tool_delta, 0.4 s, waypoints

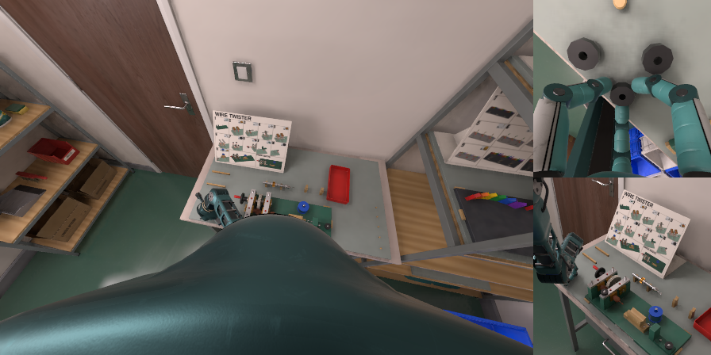R -260 883 274, 0 100 0, 98 0 19, 29, tips 0 -23 152, 19 11 152, -21 12 152. Base. Camera 912, 0 87 50, 100 0 0

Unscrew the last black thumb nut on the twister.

R500500498500500500510t500495500i505504500m497501500 B500500500
